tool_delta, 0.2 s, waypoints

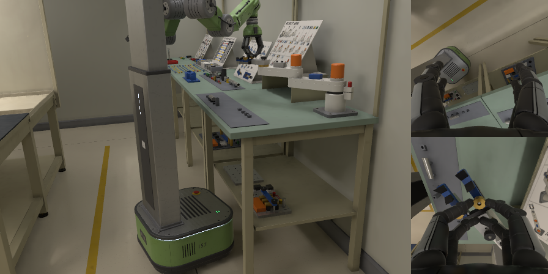R 237 176 1900, 2 100 -8, 97 0 24, 18, tips 19 -17 147, 18 18 147, -18 7 143, -18 -8 144. L -391 204 2209, 0 100 0, 27 0 96, 126, tips 18 74 147, 18 -74 147, -18 -74 147, -18 74 147. Base. Camera 1196, -1 30 95, 100 4 0

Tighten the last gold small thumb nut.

R498501500500500500486t500502500i500497499m500501501r500499500 L501500501500501501500 B500500500
